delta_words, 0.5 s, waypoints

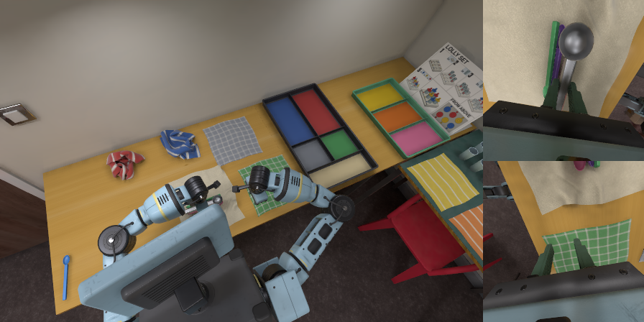R 96 1023 361, -1 100 0, -41 -1 91, 40. L -131 1070 333, 0 100 -1, 37 0 -93, 19. Base. Camera 1943, 4 89 46, 100 -4 0

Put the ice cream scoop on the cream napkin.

R right 0 L right 4 down 16 away 4 tipaway 0 close 18 B500500500
